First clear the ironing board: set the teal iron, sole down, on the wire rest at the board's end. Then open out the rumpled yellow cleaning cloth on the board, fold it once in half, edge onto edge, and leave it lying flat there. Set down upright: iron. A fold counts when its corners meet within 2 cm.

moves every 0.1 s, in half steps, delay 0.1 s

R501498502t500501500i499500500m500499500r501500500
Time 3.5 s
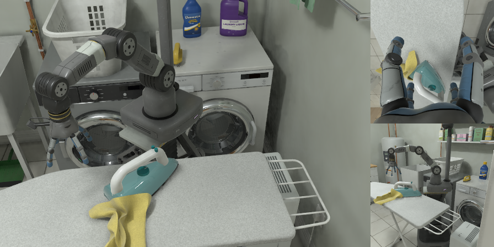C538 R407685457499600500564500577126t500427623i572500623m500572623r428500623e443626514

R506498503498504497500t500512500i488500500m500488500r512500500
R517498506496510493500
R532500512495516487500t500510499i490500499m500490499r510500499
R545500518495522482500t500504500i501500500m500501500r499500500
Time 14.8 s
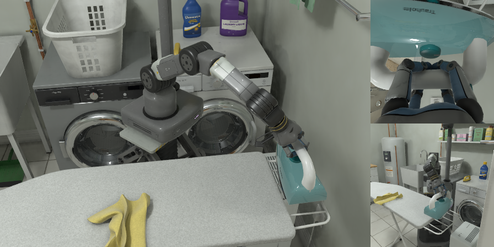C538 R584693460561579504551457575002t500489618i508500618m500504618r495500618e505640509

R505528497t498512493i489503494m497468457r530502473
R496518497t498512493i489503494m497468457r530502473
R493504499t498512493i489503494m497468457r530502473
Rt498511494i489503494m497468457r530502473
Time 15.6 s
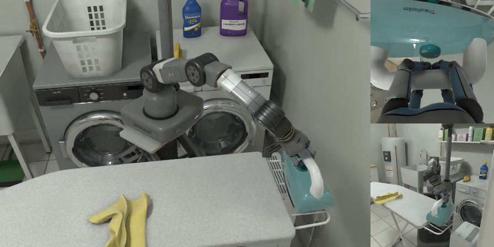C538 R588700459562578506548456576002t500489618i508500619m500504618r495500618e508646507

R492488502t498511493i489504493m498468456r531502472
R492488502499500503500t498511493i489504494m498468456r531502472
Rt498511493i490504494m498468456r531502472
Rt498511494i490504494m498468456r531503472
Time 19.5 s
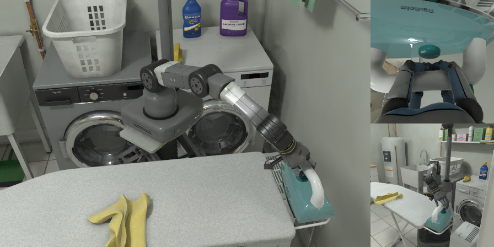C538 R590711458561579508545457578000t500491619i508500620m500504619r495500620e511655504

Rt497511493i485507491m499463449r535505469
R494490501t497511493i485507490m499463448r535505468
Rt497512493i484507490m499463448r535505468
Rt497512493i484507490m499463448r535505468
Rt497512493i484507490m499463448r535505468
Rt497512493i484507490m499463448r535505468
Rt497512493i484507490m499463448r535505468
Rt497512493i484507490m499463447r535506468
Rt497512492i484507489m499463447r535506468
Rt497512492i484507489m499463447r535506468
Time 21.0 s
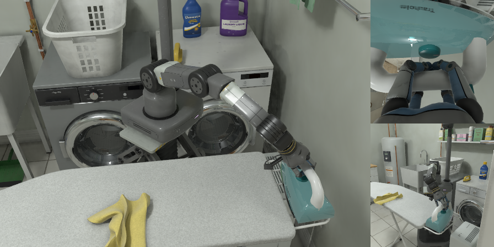C538 R590711458561579508545457578003t500489620i510500621m500506620r492500622e511655504

Rt500477502i523500501m500525502r475500500
Rt500465502i539500500m500536503r465500501
Rt500463501i537500501m500537503r464500502
Rt500480501i523500501
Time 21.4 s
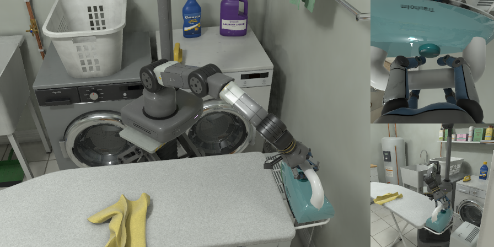C538 R590710458561579508545457578045t500468622i529500622m500526622r473500622e511655504

hold
hold
Rm500503499
Rt500498500
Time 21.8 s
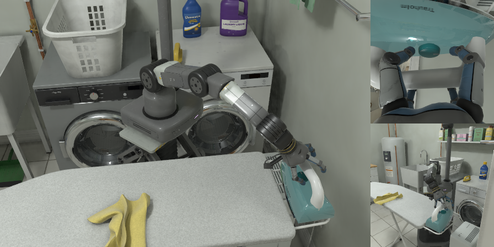C538 R590710458561579508546457578089t500449623i551500623m500552623r449500623e511655504

Ri502500500m500501500
Rt500497500
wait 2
R483488498t500497500
R469474497i503500500
R459456496t500499500i501500500
R452448497t500501500
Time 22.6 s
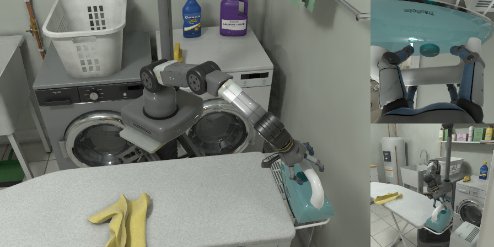C538 R586707457561579508546457578092t500447623i553500623m500552623r449500623e507649504

R446450498501504502500i499500500
R443460500505510504500
R441470505508520509500t500501500
R439476509510528513500
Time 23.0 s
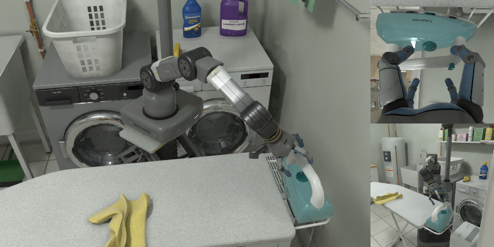C538 R575698457560580506551456574091t500448623i552500623m500552623r449500623e500637508

R434480514512532514500
R431484516512534514500
R433484515511534515500
R434482514511532515500
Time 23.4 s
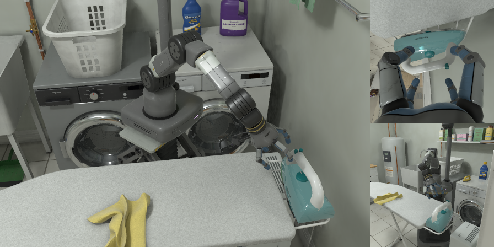C538 R561694460552585499571457555090t500448623i552500623m500552623r449500623e493626515

R434484514513532515500
R433484512513534515500
R434488509511534515500
R434492509510532513500
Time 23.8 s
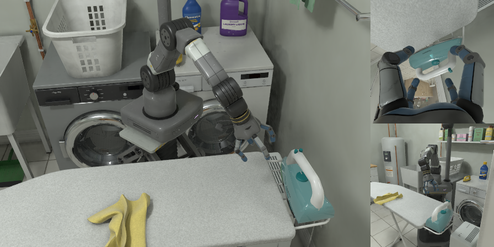C538 R546691462542591495587461531090t500448623i552500623m500552623r449500623e487620521

R438496507509534509500
R444502506505536504500
R446506505501538502500
R446508505501538502500
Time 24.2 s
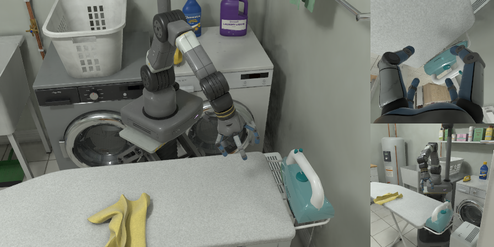C538 R535691463536593490593465509090t500448623i552500623m500552623r449500623e483616525

R445508504503538501500
R446510503503536501500
R448512502503536501500
R448512502500538500500
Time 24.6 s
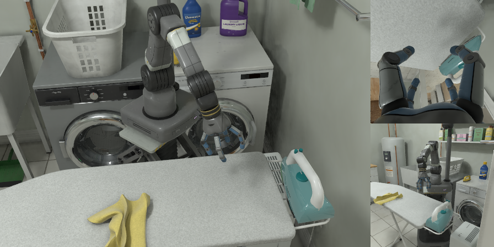C538 R522694464531593481591465479090t500448623i552500623m500552623r449500623e478613532

R447512500500538500500
R448510502503538501500
R448510502503538501500
R448510502501538502500
